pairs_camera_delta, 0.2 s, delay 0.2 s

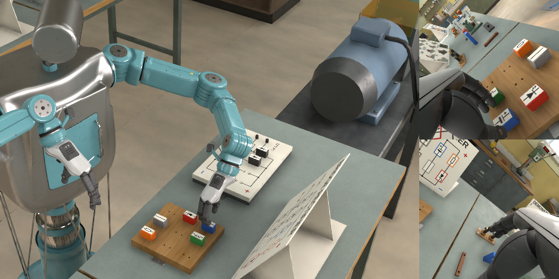R -315 124 1464, -5 80 60, 75 42 -50, 96, tips 15 -12 123, 21 106 124, 4 106 125. L 1 216 1733, -5 80 60, 51 -49 71, 34, tips 15 -22 124, 21 -72 125, 4 -71 126. Base. Camera 1297, 5 -80 -60

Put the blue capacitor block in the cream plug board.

R: position x=+0 y=+0 z=+0 | L: position x=-3 y=+32 z=+21 rotation rx=+0.2 ry=+0.6 rz=+0.0 grip=-11 thumb thumb_x=+1 thumb_y=-6 thumb_z=-1 index index_x=+0 index_y=+4 index_z=+0 middle middle_x=+0 middle_y=+3 middle_z=-1 | base forward=+0 left=+0 turn_left=+0.0
